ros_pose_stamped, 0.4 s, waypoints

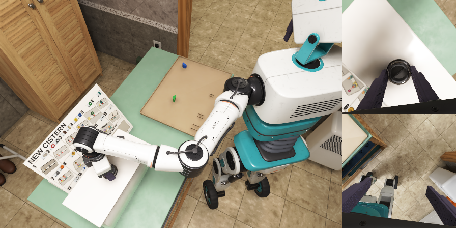R 335 -191 1179, 0 0 -100, 0 -100 0, 128. L -55 742 1016, 1 -1 -100, -96 -28 0, 52. Base. Camera -397 571 1849, 54 -11 -83, -21 -98 0
right_pose: {position: {x: 0.3355, y: -0.1906, z: 1.1788}, orientation: {x: 1.000, y: 0.000, z: 0.000, w: 0.000}}
right_gripper: {position: 0.1280}
left_pose: {position: {x: -0.0545, y: 0.7418, z: 1.0158}, orientation: {x: 0.801, y: -0.599, z: 0.004, w: 0.000}}
left_gripper: {position: 0.0519}
base: {forward: 0.0000, left: 0.0000, turn_left: 0.000}

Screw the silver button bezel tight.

right_pose: {position: {x: 0.3354, y: -0.1906, z: 1.1789}, orientation: {x: 1.000, y: 0.000, z: 0.000, w: 0.000}}
left_pose: {position: {x: -0.0548, y: 0.7408, z: 1.0165}, orientation: {x: 0.790, y: -0.613, z: 0.004, w: 0.001}}
left_gripper: {position: 0.0648}
base: {forward: 0.0000, left: -0.0001, turn_left: 0.000}
